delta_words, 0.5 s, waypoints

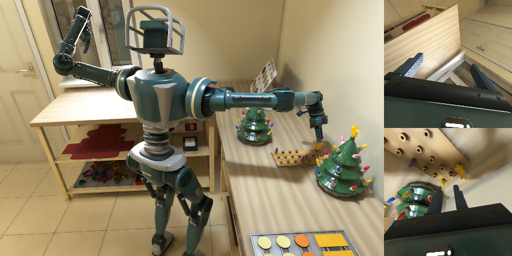R 607 720 1065, 21 94 -28, 57 11 81, 26. L -663 297 1490, -51 77 39, -66 -64 40, 110. Base. Camera 835, -2 51 86, 100 5 0

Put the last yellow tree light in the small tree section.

R right 17 down 42 near 51 tipaway 4 cw 8 tipright 4 L right 0 B500500500
